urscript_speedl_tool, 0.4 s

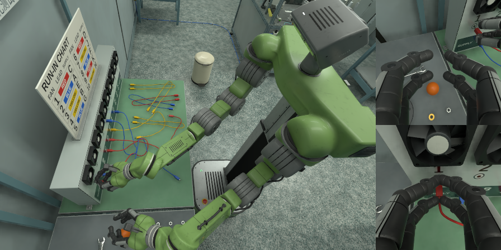R -259 776 235, -79 62 -4, -6 0 100, 0, tips 18 -2 146, 18 6 147, -18 9 147, -18 -6 146. L -152 724 72, -80 56 23, 27 0 96, 15, tips 18 16 146, 18 -16 147, -18 -16 147, -18 16 146. Base. Camera 941, 9 82 56, 99 -11 0

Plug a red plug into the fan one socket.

speedl(in_tool([0.011, 0.000, 0.011, 0.01, -0.01, -0.02]), a=5) # right
rq_move(255) # right
set_thumb([0.000, 0.000, 0.000]) # right
set_index([0.000, 0.000, 0.000]) # right
set_middle([0.000, 0.000, 0.000]) # right
set_ring([0.000, 0.000, 0.000]) # right
speedl(in_tool([0.000, 0.001, -0.002, 0.00, 0.00, 0.00]), a=5) # left
rq_move(224) # left
set_thumb([0.000, 0.000, 0.000]) # left
set_index([0.000, 0.000, 0.000]) # left
set_middle([0.000, 0.000, 0.000]) # left
set_ring([0.000, 0.000, 0.000]) # left
set_base([0.000, 0.000, 0.000])
